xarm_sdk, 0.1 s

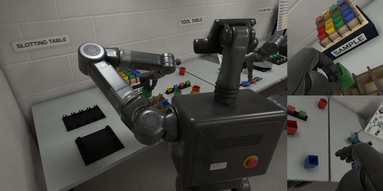R 425 -364 203, 0 0 -100, 100 0 0, 96, tips 15 -12 123, 21 106 124, 4 106 125, -13 107 122, -28 104 102. L 427 154 163, 9 6 -99, -84 -53 -11, 0, tips 15 -40 124, 23 -54 125, 7 -53 125, -10 -43 56, -22 -42 51. Base. Camera -378 298 634, 84 -12 -53, -15 -99 -1
right.set_servo_cartesian([424.8, -364.3, 202.9, -179.9, -0.1, 90.0])
right.set_gripper_position(850)
right.move_thumb(14.9, -12.0, 123.1)
right.move_index(21.1, 105.6, 124.2)
right.move_middle(3.9, 106.3, 125.3)
right.move_ring(-12.5, 106.7, 121.6)
right.move_little(-28.2, 104.4, 102.2)
left.set_servo_cartesian([426.7, 153.9, 163.1, -173.7, -0.1, -57.6])
left.set_gripper_position(0)
left.move_thumb(15.1, -40.1, 123.7)
left.move_index(23.1, -53.9, 124.8)
left.move_middle(7.1, -53.0, 124.9)
left.move_ring(-9.8, -43.5, 55.5)
left.move_little(-22.0, -41.9, 51.2)
base.move(0.0, 0.0, 0.0)

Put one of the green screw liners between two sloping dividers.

right.set_servo_cartesian([424.3, -365.0, 202.6, -179.9, -0.1, 90.0])
left.set_servo_cartesian([396.7, 114.1, 147.1, -173.5, 0.0, -63.8])
left.set_gripper_position(1)
left.move_thumb(16.3, -52.7, 118.9)
left.move_index(22.2, -48.4, 122.8)
left.move_middle(6.1, -46.4, 121.5)
left.move_ring(-9.9, -43.7, 55.3)
left.move_little(-21.3, -41.1, 51.9)
